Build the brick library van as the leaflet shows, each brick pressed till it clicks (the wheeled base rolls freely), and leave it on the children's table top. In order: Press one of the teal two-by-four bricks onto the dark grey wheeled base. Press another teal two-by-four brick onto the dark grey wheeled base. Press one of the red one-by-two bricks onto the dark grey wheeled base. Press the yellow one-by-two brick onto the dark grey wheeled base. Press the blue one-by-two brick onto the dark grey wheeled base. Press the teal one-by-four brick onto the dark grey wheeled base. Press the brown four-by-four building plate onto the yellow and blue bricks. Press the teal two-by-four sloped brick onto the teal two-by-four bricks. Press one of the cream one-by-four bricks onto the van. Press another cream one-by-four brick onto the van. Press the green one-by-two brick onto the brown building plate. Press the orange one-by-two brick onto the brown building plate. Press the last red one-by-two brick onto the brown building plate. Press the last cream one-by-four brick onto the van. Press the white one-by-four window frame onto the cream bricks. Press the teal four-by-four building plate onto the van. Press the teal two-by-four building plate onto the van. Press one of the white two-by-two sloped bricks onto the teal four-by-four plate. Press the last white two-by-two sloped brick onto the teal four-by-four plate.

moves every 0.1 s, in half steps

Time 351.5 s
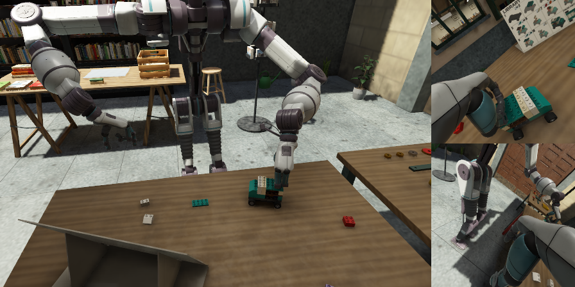C531 R397644489500600499596500529059t521504653i521612654m509555592e309527544 L561659438500600499514501599000t525445631i530431632m509446588e620596565

L500494502i497501503e504490496
L500490502i500504501
L500486502t500503500i500502500
L500480502t500506500i500497500
L498468500t500509500i499493499
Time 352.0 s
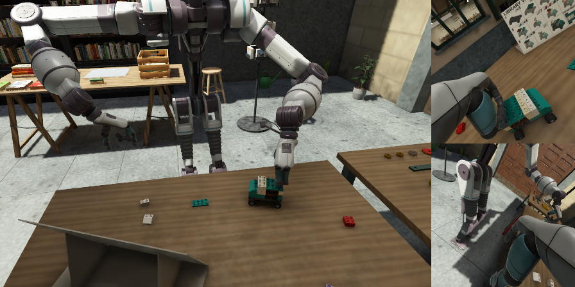C531 R397645489500600499596500529059t521504653i521612654m509555592e309527544 L561656439500600499514501599000t524451633i527431636m508446593e622594565

L478458500500510500500t500511500i499490500
L442456501502528500500t500511500i498490500
L406466497502546500500t500511500i498490500
L380484493502556500500t500511500i498489500
L366500492500564500500t501512500i499489499
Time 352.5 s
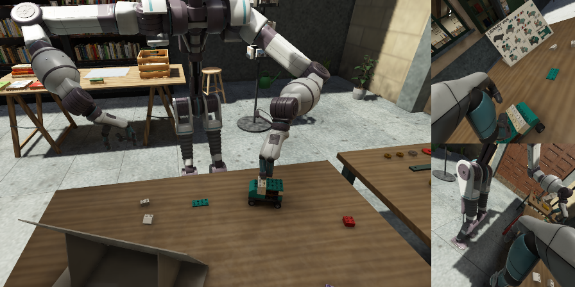C531 R397645489500600499596500529059t521504653i521612654m509555592e309527544 L548647438500600500535500594015t524466633i525417636m508446593e620592556

L362504491500566500500t499511506i498489505
L364504491500566500500t497510511i498491510
L368504492502566502500t497506509
L368504492502566502500t498503504i499497505e434496408
L366502494502566502500t498501501
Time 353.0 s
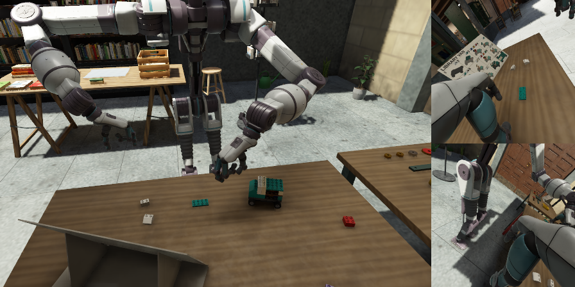C531 R397645489500600499596500529059t521504653i521612654m509555592e309527544 L511648436500600500583500555037t521482643i523402645m508446593e606592535

L372520496502562500500t499501501
L384548499502556500500t502501501
L412580500500542502500t502501501
L444596499500526502500
L476590498500512500500
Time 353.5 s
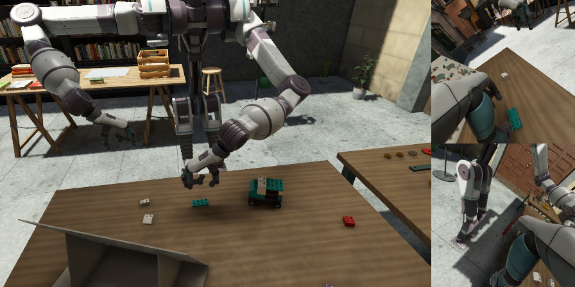C531 R396645489500600499596500529059t521504653i521612654m509555592e309527544 L486661435500600500599500516039t522483645i522401646m508446593e586597520

L494568499
L500536498
L502518502
hold
hold
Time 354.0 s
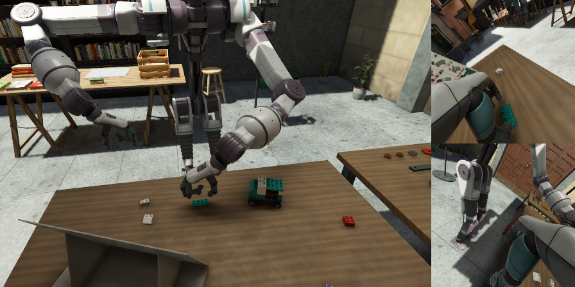C531 R397645489500600499596500529059t521504653i521612654m509555592e309527544 L485670435500600500599500514039t522483645i522401646m508446593e582601521

L500500500
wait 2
L504516502e502502500
L506532505e500506504
L508542505500502500500
L504536500
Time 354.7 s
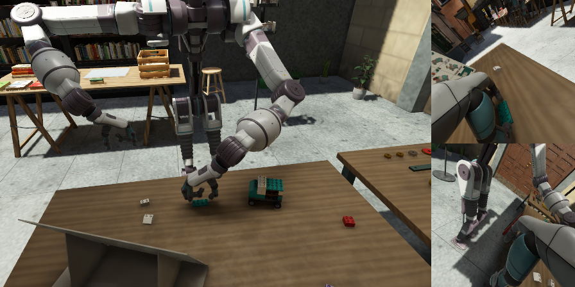C531 R397645489500600499596500529059t521504653i521612654m509555592e309527544 L486675436500600500599500514039t522483645i522401646m508446593e582602521

L502526500
L500520502
L500518502
L500520502t500498497i500502497
Lt502495492i502505492
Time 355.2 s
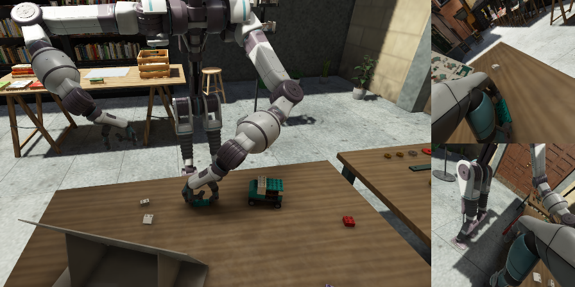C531 R397645490500600499596500529059t521504653i521612654m509555592e309527544 L486678436501600499599500513039t522483644i522401646m508446593e580603522

L498520500502500502500t502494492i502506492
L498514500t502496493
Lt500498503i500503503m500500499
Lt499498504i500505503m501500497
Lm501500496
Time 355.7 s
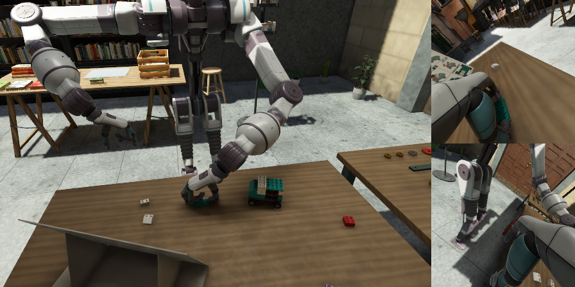C531 R397645490500600499596500529059t521504653i521612654m509555592e309527544 L486679436500600500599500513034t524480639i524405640m508446592e580603522

Lm500500496
L500504500m500500496
L500496500
L502486498
L502476498t499496499i500504499m500500499
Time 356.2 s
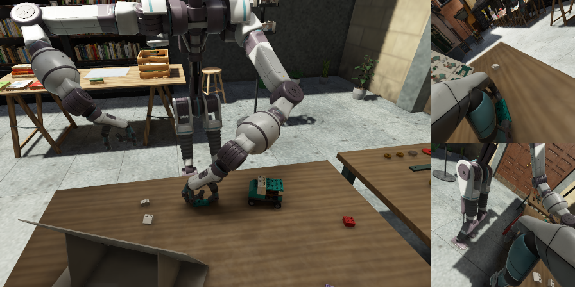C531 R397645489500600499596500529059t521504653i521612654m509555592e309527544 L486678436500600500599500513033t523479640i523406641m509446586e581603522

L508470501500496500500t500497499
L516468503500490500500t501496498m500500499
L536464505502478500500i501504499m500499498
L560460508504462502500t501495499m500499497
L581458512506450503500t500494499i501506498m500499497
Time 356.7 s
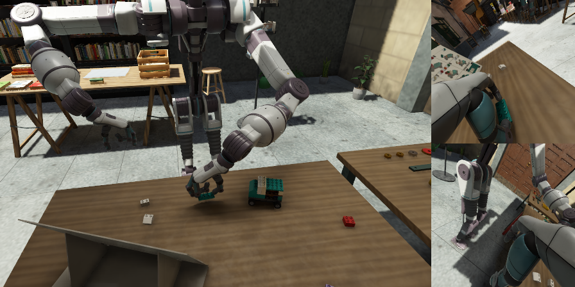C531 R397645489500600499596500529059t521504653i521612654m509555592e309527544 L493669436500600501596500528032t524478640i524406641m509445584e589601526

L591458512506444503500m500500497e582484564
L594456509504444502500t500493499i501507498m500500497e576482563
L594456507504444504500t500492498e570484565
L594460509504444504500m500500498
L595462511506444505500
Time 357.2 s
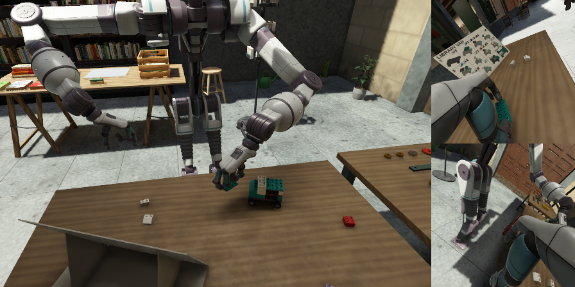C531 R397645489500600499596500529059t521504653i521612654m509555592e309527544 L516658439495600504571500570033t523478640i524406640m509445580e608597542

L595460513504444504500
L595456511504444504500
L591456510502444504500
L586454506502446504500
L570470506502456502500
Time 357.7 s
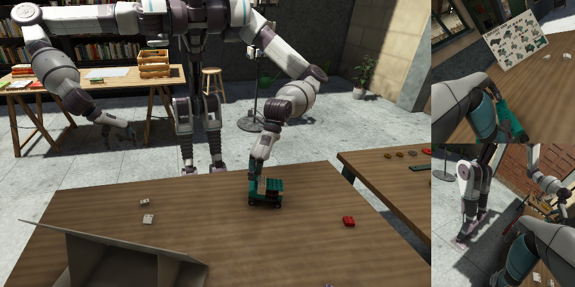C531 R397645489500600499596500529059t521504653i521612654m509555592e309527544 L539647441489599503530501595032t523478640i524406640m509445579e619594559

L546492504502470500500
L524516502502484500500
L508526499
L500522498
L498512498
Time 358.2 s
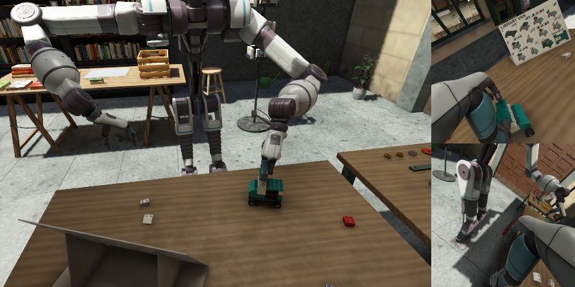C531 R397645489500600499596500529059t521504653i521612654m509555592e309527544 L546648441488599502516500599032t523478640i524406640m509445579e620596563

hold
hold
L500500502
hold
hold
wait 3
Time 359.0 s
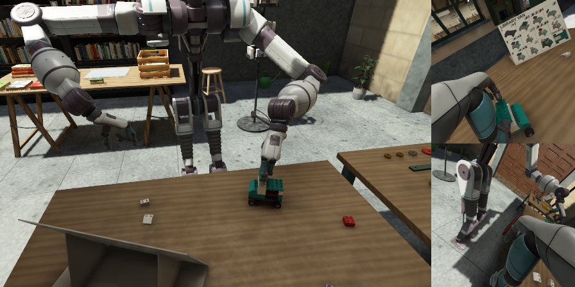C531 R397645489500600499596500529059t521504653i521612654m509555592e309527544 L546649441488599502516500599032t523478640i524406640m509445579e620596563

L498508500498500496500
L498518502499500494500
L496526504
L498526502
L500518502
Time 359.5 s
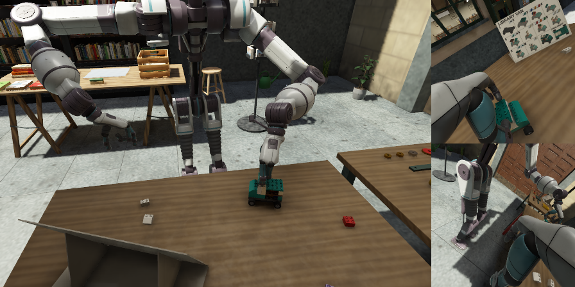C531 R397645489500600499596500529059t521504653i521612654m509555592e309527544 L545654442491600502516500599032t523478640i524406640m509445579e618598563

hold
L500500500
hold
L500504500
L500506500
L500508498
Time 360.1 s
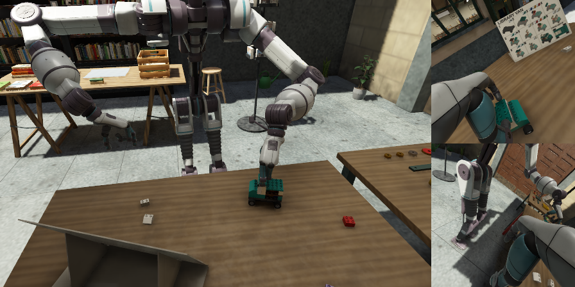C531 R397645489500600499596500529059t521504653i521612654m509555592e309527544 L546655442491600502516500599033t523478639i524406640m509445579e618598564

L498506496
L498506496
L498506496
L500508498
hold
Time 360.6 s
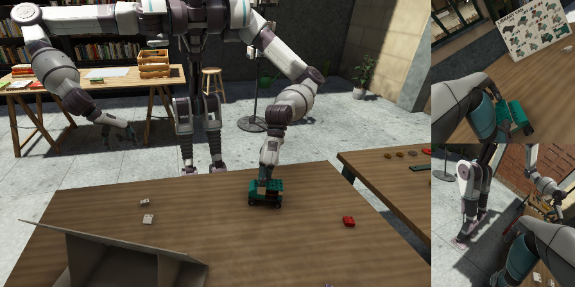C531 R397645490500600499596500529059t521504653i521612654m509555592e309527544 L545655441491600501516500599033t523479639i524406640m509445579e618598563

hold
hold
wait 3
L500504502t500496499i500504499
L500502502t501500500i500501500e504494498
L500498500t500501501i500500501
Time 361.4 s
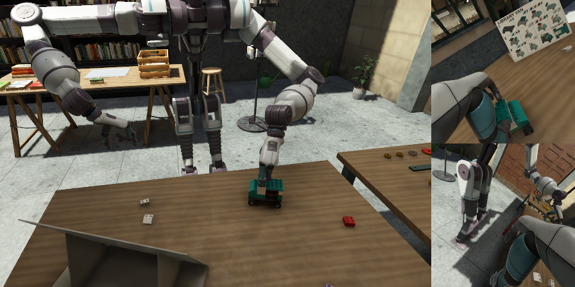C531 R397645489500600499596500529059t521504653i521612654m509555592e309527544 L545655441491600501516500599033t523478639i524406640m509445579e618598563

L500494500t500502502i500499502
L500490500t499502503i500498503
L502488500t499503505i499497505m500501503
L502488500t499502504i499497505m500500507
L500488502m500500507
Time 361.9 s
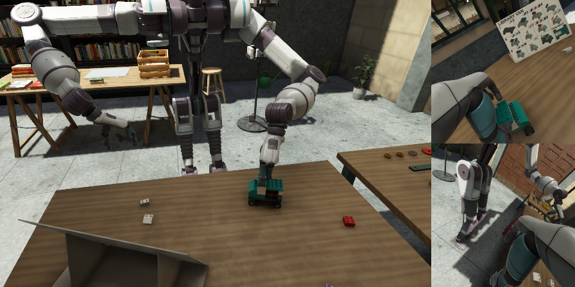C531 R397645489500600499596500529059t521504653i521612654m509555592e309527544 L546653441491600501516500599038t522482644i523402646m509446582e619597563

L500488500i499499501m500500508
L502490500500500498500t501498497i500501497m500500508
L506494497499500490500t502495490i501504492
L509498495496500482500i501504492
L507500495497500484500t501496492i501504492
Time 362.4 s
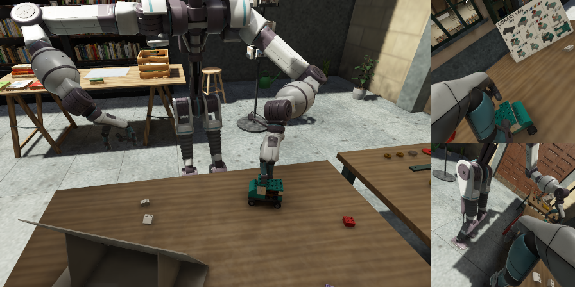C531 R397645489500600499596500529059t521504653i521612654m509555592e309527544 L547651441497600500516500599032t524477637i523406640m509445593e619596561

L502500498t500497496i501504495
Lt500497498i501504497
Li500504499
Lt500498500i500505500
Li500505500
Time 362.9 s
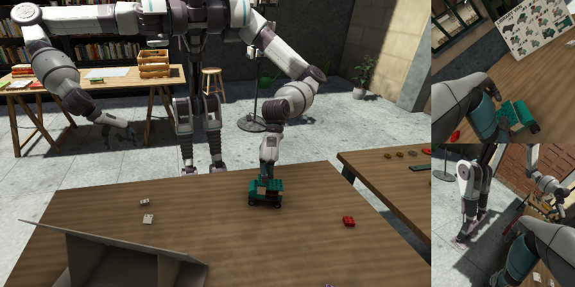C531 R397645489500600499596500529059t521504653i521612654m509555592e309527544 L547651441500600500516500599025t524474633i525411635m509445593e618596561

Lt500495500i500505500
Li501505500
L498506500t500496500i500505500
L498518502t500497500i500505500
L496526502t500497500i500505500
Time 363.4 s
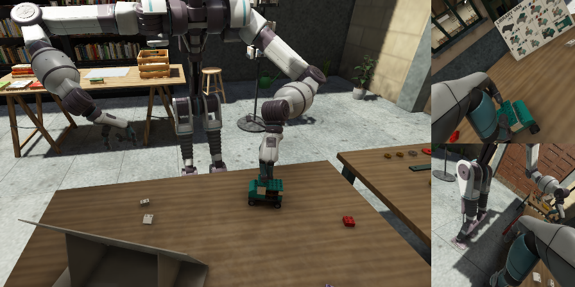C531 R397645489500600499596500529059t521504653i521612654m509555592e309527544 L547652441500600500516500599015t524468633i526420635m509445593e618597561

L498524500t500497500i500505500
L498514498t500497500i500505500
L500510500t500496500i500505500
L500512502t500496500i500505500
L502516502t500496500i500504501
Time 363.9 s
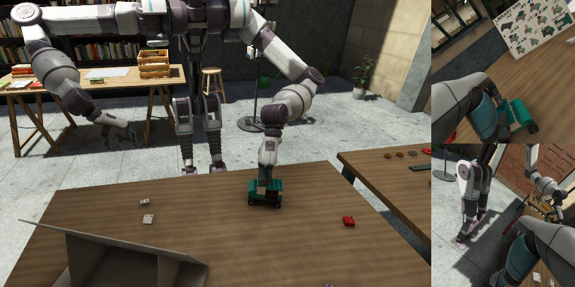C531 R397645489500600499596500529059t521504653i521612654m509555592e309527544 L547655440500600500516500599006t524463633i527427635m509445593e617598561

L502520504t500496500i500499500
L503524506t500496500
L501526506t500497501
L502526504t500497501i499499501
L502528502i499498502
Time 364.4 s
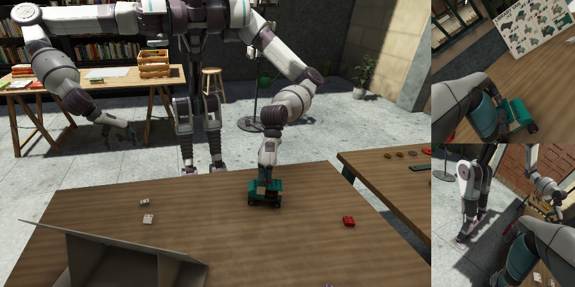C531 R397645490500600499596500529059t521504653i521612654m509555592e309527544 L546657440500600499516501599001t524457632i527426633m509445593e617599561

Lt500498502
Lt500498502
hold
Lt500498501i499497502
hold
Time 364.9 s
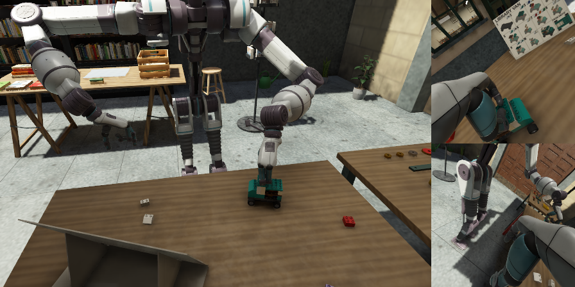C531 R396645490500600499596500529059t521504653i521612654m509555592e309527544 L546657441499600499516501599000t524455632i527425633m509445593e617599562

hold
Lt500499502
Lt500499502i499497503
Lt500499502
Lt500499502
Lt500499502
hold
Lt499499502
L502522500
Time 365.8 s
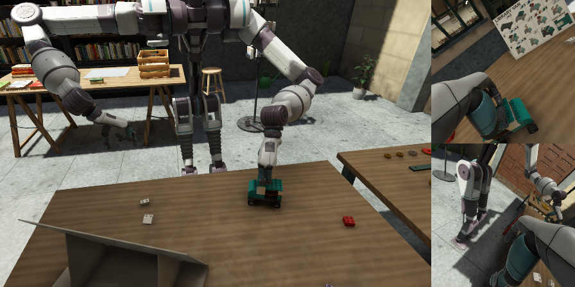C531 R397645490500600499596500529059t521504653i521612654m509555592e309527544 L546657441499600499516501599000t525451631i527425633m509445593e617599562

L502514502
L502510502t499499502
L502506500t499499501
L502506500t501497498i501504499m500500498
L502506500t502489494i502511496m500501496
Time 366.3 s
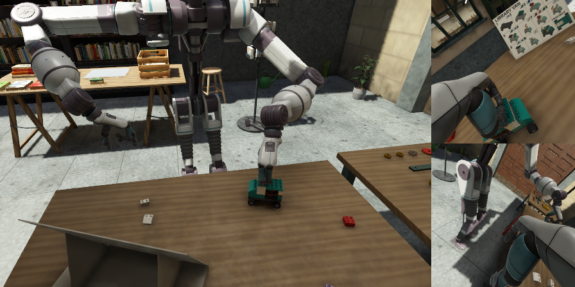C531 R397645489500600499596500529059t521504653i521612654m509555592e309527544 L547657441500600499516501599000t525448631i527426633m509445592e617599562

L502504502t503484490i503517492
L500502502t502486492m500500496
L500500502t502486492i502513494m500500496
L500500502t499504503i499497504m500500504
L500500502t499503503i499500504
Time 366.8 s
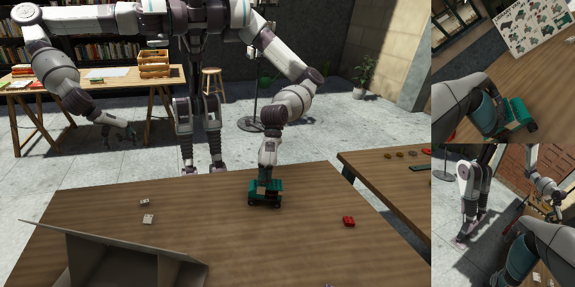C531 R397645489500600499596500529059t521504653i521612654m509555592e309527544 L547656441500600500516500599000t524447632i527430634m509446590e617599562

L498500500i500502503
L498500500i500504501
L500498500t500500499
L502492502t502492495i502508495m500500498
L500484502t503484491i503514491m500501496
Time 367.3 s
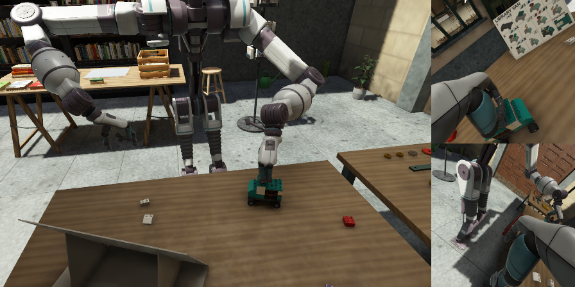C531 R397645489500600499596500529059t521504653i521612654m509555592e309527544 L547654441500600500516500599000t524448633i528433635m509446591e617598561

L498478504t504480488i504517488
L498470502i503517489m500500496
L498466502500500500500m500500496e509484495
L498466498m500500496e509482493
L500476498t504483489m500500496
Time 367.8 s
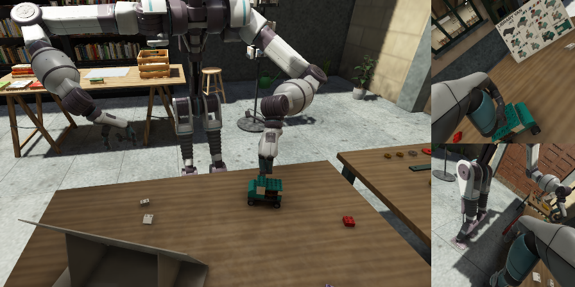C531 R397645489500600499596500529059t521504653i521612654m509555592e309527544 L546646441500600499516501599000t524446632i528433635m509447585e619595560

L500490500m500500496
Lm500500496
Lm500499497
Lm500499498
Lt502487493i502513492
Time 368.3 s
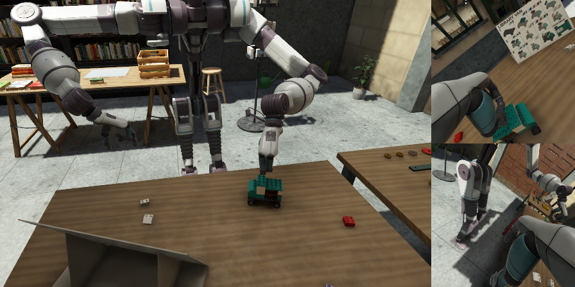C531 R397645489500600499596500529059t521504653i521612654m509555592e309527544 L546646441500600500516500599000t524446632i528433635m509446580e619595560

Lt503490497i501510500
Lt500505512i496487517m500500503
Lt498542523i495458521m500500507
Lt497558517i494445513m500502510
Lt497556506i497454501m500501509
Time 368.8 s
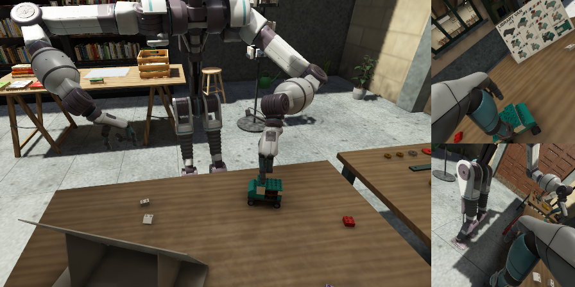C531 R397645489500600499596500529059t521504653i521612654m509555592e309527544 L546646441500600500516500599055t521492656i523386656m509447588e619595560

Lt500531497i498477496m500499506
Lt501513497i499491497
Lt501505499
hold
Li500499500
hold
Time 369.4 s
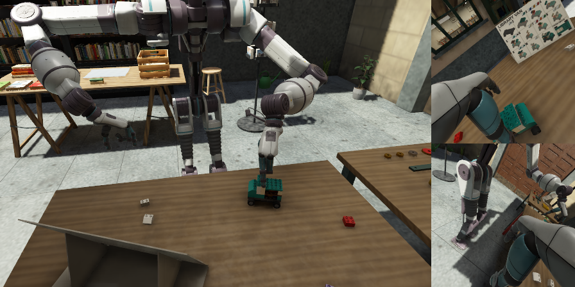C531 R397645489500600499596500529059t521504653i521612654m509555592e309527544 L546646441500600500516500599085t522513652i522370652m509445593e619595560

hold
L498478500
L490462497500504500500t500494501i500509502
L449470483500520500500t500491501i500512502
L402502473500538500500t500488501i500513501
